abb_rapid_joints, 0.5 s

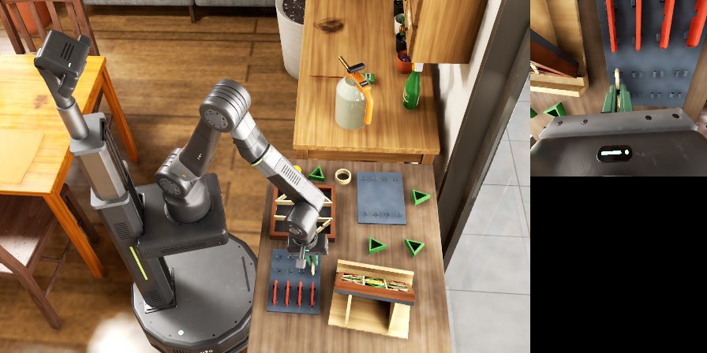R joints 36 36 97 5 39 66, 408 -323 858, 15 -4 -99, -95 27 -16, 5. Torso joints 405. Base. Camera 206 -1106 2343, 7 60 -79, 98 -18 -6
MoveAbsJ [36.4,35.6,97.0,5.2,39.0,65.6], vmax, fine, tool0;
g_MoveTo 5.3;
Set_torso [405.3];
Set_base [0.0,0.0,0.0];

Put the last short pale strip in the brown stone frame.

MoveAbsJ [33.0,27.6,102.6,6.4,43.7,51.5], vmax, fine, tool0;
g_MoveTo 0.3;
Set_base [0.0,-0.1,0.0];
